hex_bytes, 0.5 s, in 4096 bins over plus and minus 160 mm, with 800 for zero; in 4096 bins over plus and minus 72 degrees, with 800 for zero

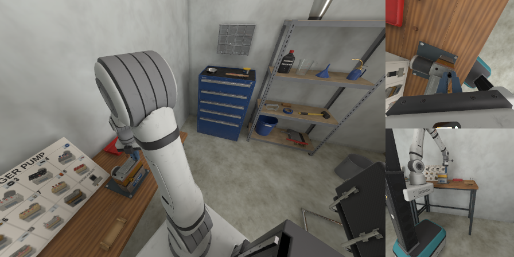R -290 535 408, -2 100 0, 99 2 13, 9. Base. Head -51 40. Camera 1496, 0 64 76, 100 0 0

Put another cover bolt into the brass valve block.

800801836805816BC6FF4800800800800800
